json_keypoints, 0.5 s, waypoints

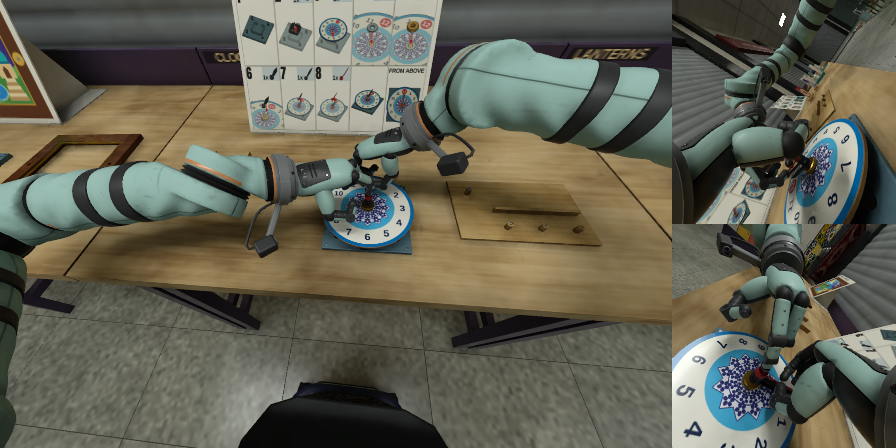R 543 -9 46, -7 8 -99, 29 96 5, 0, tips 14 31 91, 16 48 92, 5 36 62. L 509 7 66, 36 -46 -81, -23 80 -56, 0, tips 46 -40 57, 18 -55 105, 5 -34 53. Base. Camera 265 9 341, 55 8 -83, 10 -99 -4
{"right": {"points": [552.0, -17.9, 165.5, 540.2, -18.4, 45.7, 546.0, 0.7, 46.7], "thumb": [14.5, 31.2, 90.7], "index": [15.6, 48.1, 91.9], "middle": [5.3, 36.4, 62.0]}, "left": {"points": [464.9, 62.4, 163.1, 506.3, 15.0, 60.5, 510.8, -0.9, 71.6], "thumb": [46.0, -39.7, 56.7], "index": [17.9, -55.4, 104.8], "middle": [4.5, -34.0, 53.5]}, "base": [0.0, 0.0, 0.000]}

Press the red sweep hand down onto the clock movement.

{"right": {"points": [552.0, -17.9, 165.4, 540.3, -18.5, 45.6, 546.0, 0.6, 46.6], "thumb": [14.5, 31.5, 90.9], "index": [15.5, 48.2, 91.9], "middle": [5.2, 36.4, 62.2]}, "left": {"points": [465.4, 62.9, 161.1, 506.8, 15.5, 58.4, 511.4, -0.4, 69.6], "thumb": [46.1, -39.6, 56.6], "index": [18.2, -56.1, 104.8], "middle": [4.5, -34.0, 53.4]}}
